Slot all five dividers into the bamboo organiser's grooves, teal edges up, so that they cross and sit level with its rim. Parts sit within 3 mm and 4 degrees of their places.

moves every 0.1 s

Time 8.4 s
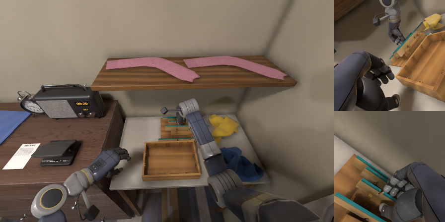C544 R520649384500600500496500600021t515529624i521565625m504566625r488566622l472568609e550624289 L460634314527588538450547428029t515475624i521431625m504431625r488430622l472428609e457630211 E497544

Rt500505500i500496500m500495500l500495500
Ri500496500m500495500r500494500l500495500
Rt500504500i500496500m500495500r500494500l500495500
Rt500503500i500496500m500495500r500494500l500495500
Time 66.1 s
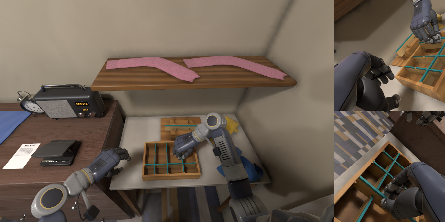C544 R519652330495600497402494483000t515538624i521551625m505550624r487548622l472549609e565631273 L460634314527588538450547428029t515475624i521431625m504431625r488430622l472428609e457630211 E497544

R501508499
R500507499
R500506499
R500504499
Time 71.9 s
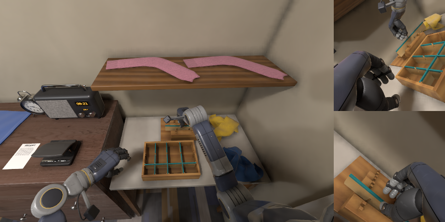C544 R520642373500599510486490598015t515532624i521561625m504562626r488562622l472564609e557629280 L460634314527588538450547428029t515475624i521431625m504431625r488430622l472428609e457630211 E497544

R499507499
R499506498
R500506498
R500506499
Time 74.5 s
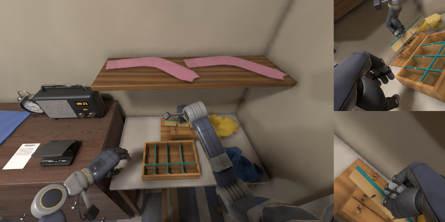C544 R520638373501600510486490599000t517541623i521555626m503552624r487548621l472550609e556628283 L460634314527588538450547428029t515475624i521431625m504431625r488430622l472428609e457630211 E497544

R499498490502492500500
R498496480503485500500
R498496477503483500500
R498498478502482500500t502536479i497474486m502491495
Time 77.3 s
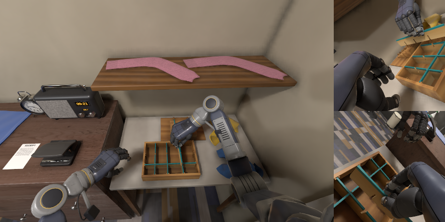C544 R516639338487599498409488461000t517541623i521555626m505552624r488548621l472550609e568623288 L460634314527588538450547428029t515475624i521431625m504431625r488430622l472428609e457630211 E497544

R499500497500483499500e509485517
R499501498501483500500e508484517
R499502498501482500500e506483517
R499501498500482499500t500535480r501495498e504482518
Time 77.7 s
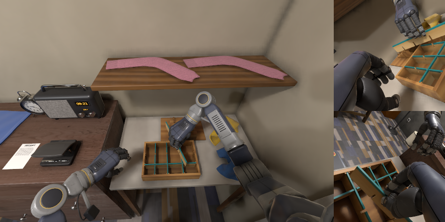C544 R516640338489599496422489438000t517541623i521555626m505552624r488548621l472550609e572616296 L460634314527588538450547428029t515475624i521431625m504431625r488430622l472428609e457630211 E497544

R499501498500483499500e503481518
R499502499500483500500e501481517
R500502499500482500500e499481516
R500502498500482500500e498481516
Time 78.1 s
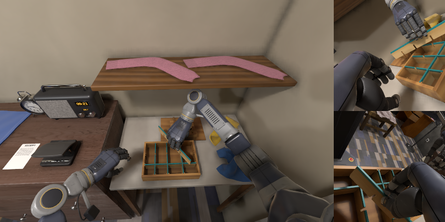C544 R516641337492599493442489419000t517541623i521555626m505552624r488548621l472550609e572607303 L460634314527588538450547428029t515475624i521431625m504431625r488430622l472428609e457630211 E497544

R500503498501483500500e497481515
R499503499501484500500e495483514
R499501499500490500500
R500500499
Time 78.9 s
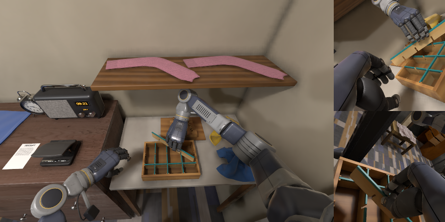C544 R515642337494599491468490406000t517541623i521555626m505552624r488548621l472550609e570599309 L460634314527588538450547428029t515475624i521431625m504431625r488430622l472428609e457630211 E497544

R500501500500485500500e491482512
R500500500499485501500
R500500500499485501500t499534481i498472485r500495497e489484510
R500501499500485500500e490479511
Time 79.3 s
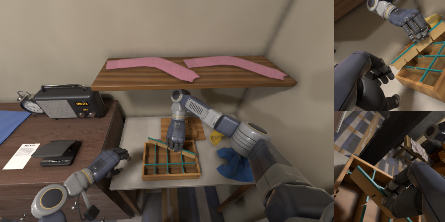C544 R516643338495599489490488401000t516541623i521555626m505552624r488548621l472550609e567592314 L460634314527588538450547428029t515475624i521431625m504431625r488430622l472428609e457630211 E497544

R500501499500485500500e489479511
R499501499499485500500e487480510
R499500499499485500500e485481508
R500500500499485500500r502494497e484482507
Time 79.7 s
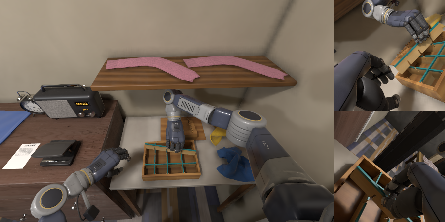C544 R515643338498599487514487402000t516541623i521555626m505552624r487548621l472550609e561583318 L460634314527588538450547428029t515475624i521431625m504431625r488430622l472428609e457630211 E497544

R500500500499485500500e484482506
R500500500499486500500e485485504
R501499500500492500500m500492496r500496498
R501500499
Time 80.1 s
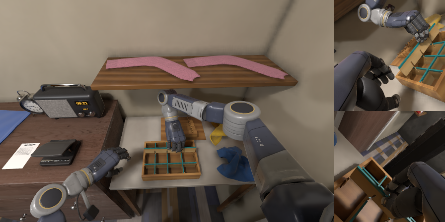C544 R515643338501599486529486405000t516541623i521555626m504552624r488548621l472550609e556577320 L460633314527588538450547428029t515475624i521431625m504431625r488430622l472428609e457630211 E497544

hold
Rr501494497
hold
R500500499
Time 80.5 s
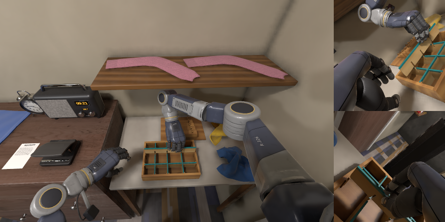C544 R515643338500599486529486405000t516541623i521555626m504551624r487547621l472550609e556577320 L460633314527588538450547428029t515475624i521431625m504431625r488430622l472428609e457630211 E497544

R500502499500499500500
R500503499
R500502500
R500501500501500500500
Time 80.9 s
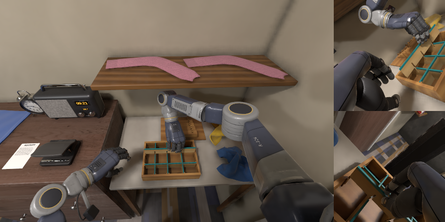C544 R515645338501599486530486405000t516541623i521555626m504551624r487547621l472550609e555578320 L460633314527588538450547428029t515475624i521431625m504431625r488430622l472428609e457630211 E497544

hold
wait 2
R501500499
hold
R501501499t498534481i498472484r502494497
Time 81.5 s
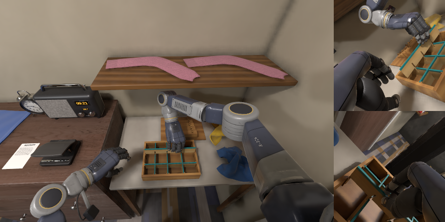C544 R515645338501599486530487405000t516541623i521555626m504551624r487547621l472550609e555578320 L460633314527588538450547428029t515475624i521431625m504431625r488430622l472428609e457630211 E497544

R500502499
R500502499
R500502499
R500502499
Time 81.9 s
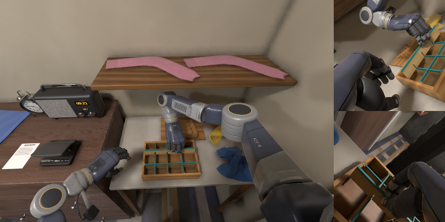C544 R515646338501599486530487405000t516541624i521554626m504551624r488547621l472550609e555578320 L460633314527588538450547428029t515475624i521431625m504431625r488430622l472428609e457630211 E497544

R500503499
hold
hold
hold
R501501499
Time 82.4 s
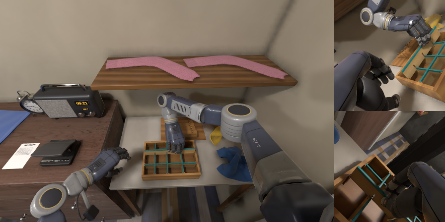C544 R515647338501599486530487405000t516541624i521554626m504551624r488547621l472550609e555579320 L460633314527588538450547428029t515475624i521431625m504431625r488430622l472428609e457630211 E497544

R501503499501500500500
R501505498
R501506498
R501507498
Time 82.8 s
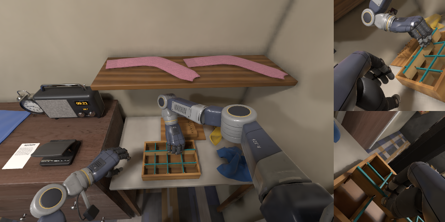C544 R516649338501599487529488405000t516541624i521554626m504551624r488547621l472550609e555580319 L460633314527588538450547428029t515475624i521431625m504431625r488430622l472428609e457630211 E497544

R501508498
R501508499
R501508499e496501499
R501508499
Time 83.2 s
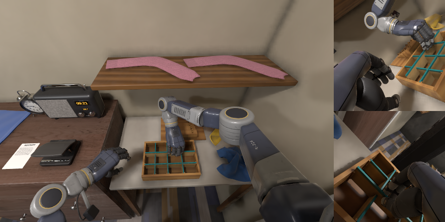C544 R516653338501599487529487405000t516541624i521554626m504551624r488547621l472550609e554581319 L460633314527588538450547428029t515475624i521431625m504431625r488430622l472428609e457630211 E497544

R501507500
R501506500
R500505500
hold
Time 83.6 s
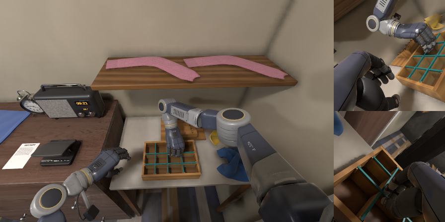C544 R516656338501599487529487405000t516541624i521554626m504551624r488547621l472550609e552583319 L460634314527588538450547428029t515475624i521431625m504431625r488430622l472428609e457630211 E497544

R501501500
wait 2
R500500500t498518492i499485493m500496498r501497499
R499499500t499500500i500499500m500499500r500499500
Rt500498500i500501500m500501500r500501500l500502500
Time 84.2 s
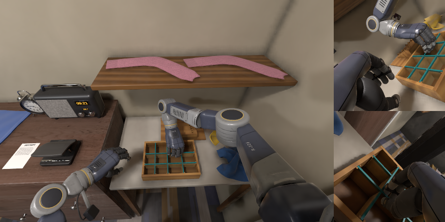C544 R515656339501599487529487405000t516540624i521555626m504552625r488548622l472550609e551583319 L460634314527588538450547428029t515475624i521431625m504431625r488430622l472428609e457630212 E497544

Rt499497500i499502500m500503500r500503500l500503500
Rt499497499i500503499m500504499r500504499l500505500
Rt499495500i500505499m500507500r500509500l500508500
Rr500509500l501507500
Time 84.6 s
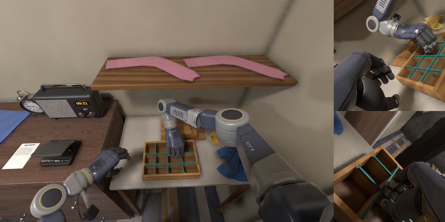C544 R515656339501599487529488405007t516536623i521559625m504557624r488553621l472556609e551583319 L460634314527588538450547428029t515475624i521431625m504431625r488430622l472428609e457630211 E497544

Rt500495501i500506500m500506501r500510500l499509500
R500499498t500494501i500507500m500506501r500509500l500509500
R499499498i500507500
Ri500505500
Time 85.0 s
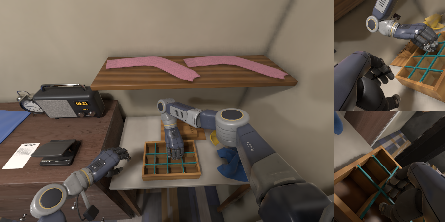C544 R515656338501599487530488405021t515529624i521566625m504565626r488565621l472567609e551583319 L460634314527588538450547428029t515475624i521431625m504431625r488430622l472428609e457630211 E497544

hold
Ri500498501
hold
R500498499i500497500
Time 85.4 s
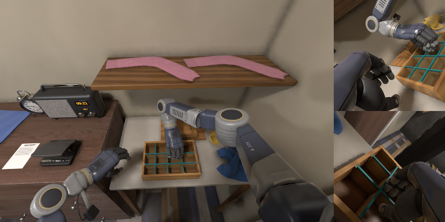C544 R515656338501599487529488405023t515528625i521567626m504565626r488566621l473568609e551583319 L460634314527588538450547428029t515475624i521431625m504431625r488430622l472428609e457630211 E497544

R500494498
R499489498500501500500
R499485498500503500500
R500484497500504500500
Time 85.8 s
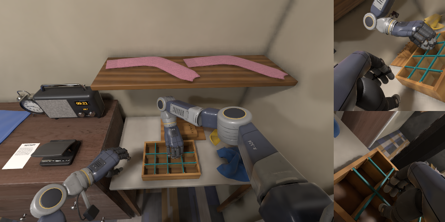C544 R514652338501599487528487405022t515528625i521565625m504565626r488566621l473568609e553581319 L460634314527588538450547428029t515475624i521431625m504431625r488430622l472428609e457630211 E497544

R501485496501507500500
R501488495501510500500
R502491493501513501500e520497499
R502493492501516500500
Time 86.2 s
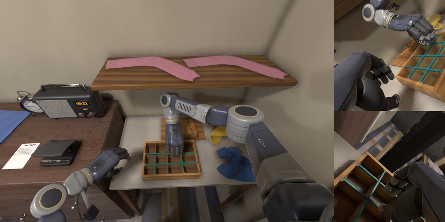C544 R514646336499599489514489402022t515528625i521565625m504565626r488566621l473568609e561579319 L460634314527588538450547428029t515475624i521431625m504431625r488430622l472428609e457630211 E497544

R502493491501517500500
R502493491502517500500
R502492492502517499500e525499495
R502493491501517499500
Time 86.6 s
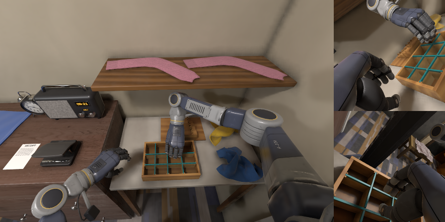C544 R515644333497600492487492401022t515528625i521565625m504565626r488566621l473568609e572581317 L460635314527588538450547428029t515475624i521431625m504431625r488430622l472428609e457630211 E497544

R501493491501516499500
R501494490501515499500
R502494490501515499500
R502495491501515499500e520499492
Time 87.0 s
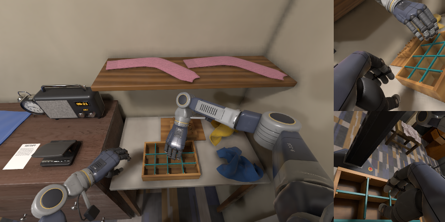C544 R516642329497600495464494407022t515528625i521565625m504565626r488566621l473568609e582582313 L460634314527588538450547428029t515475624i521431625m504431625r488430622l472428609e457630211 E497544

R501497495501509500500
R500499498500503500500
hold
hold
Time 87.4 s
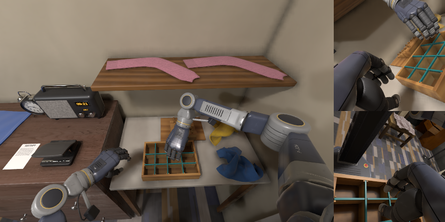C544 R516641328497600495456495410022t515528625i521565625m504565626r488566621l473568609e585581312 L460634314527588538450547428029t515475624i521431625m504431625r488430622l472428609e457630211 E497544

hold
Re499514497
Re497527493
Re494531490
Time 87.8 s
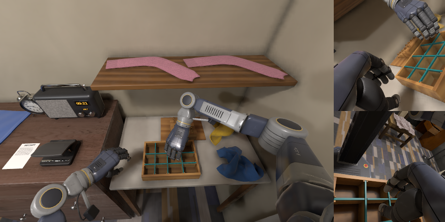C544 R516640328497600495456494410022t515528625i521565625m504565626r488566621l473568609e585586311 L460634314527588538450547427029t515475624i521431625m504431625r488430622l472428609e457630211 E497544

Re491529490
Re489528490
Re487527490
Re485526490
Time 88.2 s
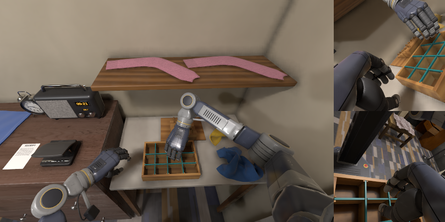C544 R516641328497600495456494410022t515528625i521565625m504565626r488566621l473568609e580599306 L460634314527588538450547428029t515475624i521431625m504431625r488430622l472428609e457630211 E497544

Re484524490
Re483521491
hold
hold
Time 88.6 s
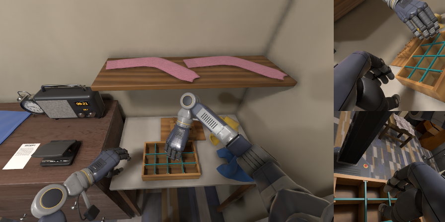C544 R516641328497600495456494410022t515528625i521565625m504565626r488566621l473568609e574608302 L460634314527588538450547428029t515475624i521431625m504431625r488430622l472428609e457630211 E497544

R501499498501501500500
R503499493501507500500
R504498488501514499500e518507487
R505498485502516499500e524504485
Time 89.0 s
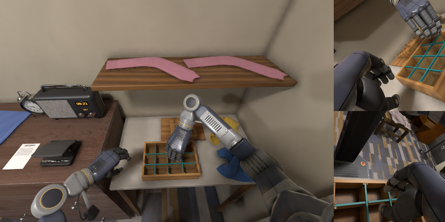C544 R517641326498600497447496416022t515528625i521565625m504565626r488566621l473568609e578610299 L460634314527588538450547428029t515475624i521431625m504431625r488430622l472428609e457630211 E497544

R505498485502517499500e524503483
R505497486501517499500e522503483
R506495487500517500500e521502484
R507494488500517500500
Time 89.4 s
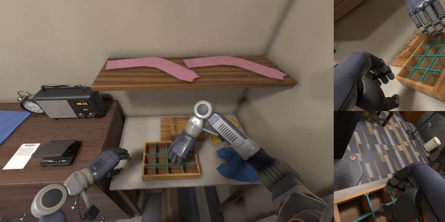C544 R519639320499600499427498432022t515528625i521565625m504565626r488566621l473568609e588611292 L460634314527588538450547428029t515475624i521431625m504431625r488430622l472428609e457630211 E497544

R508492489500517499500
R508491488500516499500
R509490488501516500500
R509490488501517500500e509508478
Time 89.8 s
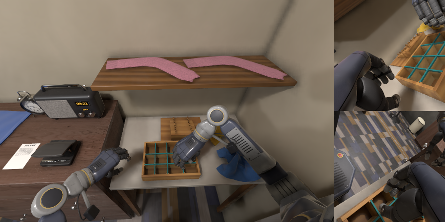C544 R523635315499600500412499453022t515528625i521565625m504565626r488566621l473568609e593616282 L460634314527588538450547428029t515475624i521431625m504431625r488430622l472428609e457630211 E497544

R509490488500517499500
R501499498500500500500
hold
hold
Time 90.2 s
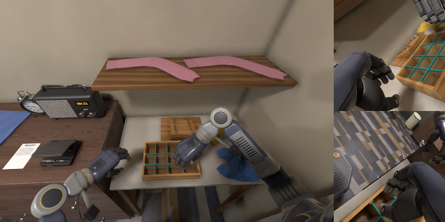C544 R523635314499600501410500455022t515528625i521565625m504565626r488566621l473568609e594616281 L460634314527588538450547428029t515475624i521431625m504431625r488430622l472428609e457630211 E497544

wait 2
E497500
E481501
E453503
E420505
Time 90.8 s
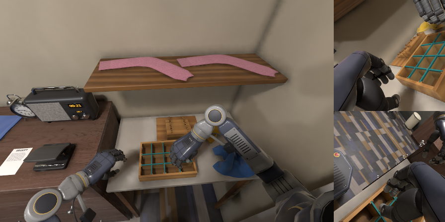C544 R520635315499600500412500452022t515528625i521565625m504565626r488566621l473568609e591616285 L456634312526588540453547425029t515475624i521431625m504431625r488430622l472428609e458630209 E493545

E390507
E370508
E363509
E369508
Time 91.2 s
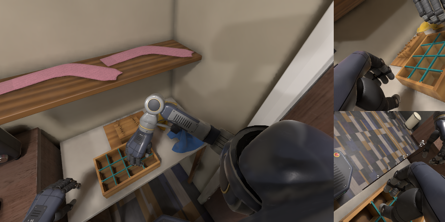C546 R476633311499600500444500417022t515528625i521565625m504565626r488566621l473568609e554614316 L421633280505588547492547412029t515475624i521431625m504431625r488430622l472428609e468629189 E463546

E388507
E419505
E454503
hold
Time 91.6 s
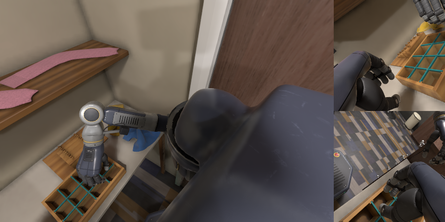C548 R440635293499600500488500401022t515528625i521565625m504565626r488566621l473568609e507616333 L405634240483588544533547418029t515475624i521431625m504431625r488430622l472428609e489630181 E439548

hold
hold
hold
hold
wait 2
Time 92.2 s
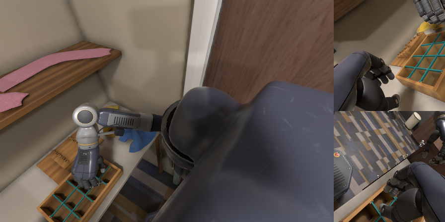C548 R440635293499600500492500400022t515528625i521565625m504565626r488566621l473568609e505616336 L408634239481588543536547420029t515475624i521431625m504431625r488430622l472428609e494630183 E438548

Re497509490
Re494516481
Re494516478
Re494513480
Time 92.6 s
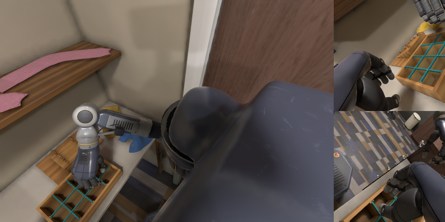C548 R440635293499600499492499400022t515528625i521565625m504565626r488566621l473568609e503621329 L408634239481588543536547420029t515475624i521431625m504431625r488430622l472428609e494630183 E438548

hold
Re498503495
hold
hold
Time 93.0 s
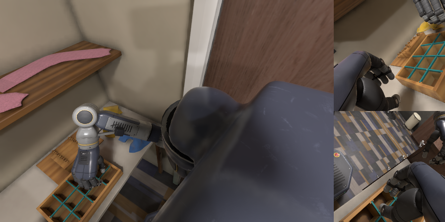C548 R440635293499600499492499400022t515528625i521565625m504565626r488566621l473568609e502623326 L408634239481588543536547420029t515475624i521431625m504431625r488430622l472428609e494630183 E438548

hold
hold
hold
hold
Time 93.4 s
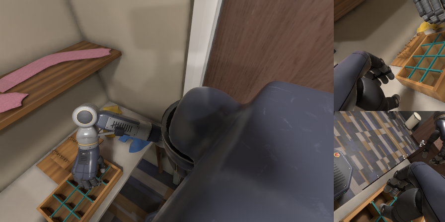C548 R440635293499600500492499400022t515528625i521565625m504565626r488566621l473568609e502623326 L408634239481588543536547420029t515475624i521431625m504431625r488430622l472428609e494630183 E438548

hold
hold
hold
hold
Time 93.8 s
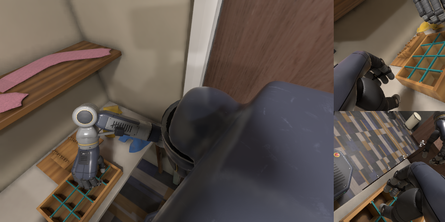C548 R440635293499600500492499400022t515528625i521565625m504565626r488566621l473568609e502623326 L408634239481588543536547420029t515475624i521431625m504431625r488430622l472428609e494630183 E438548

done
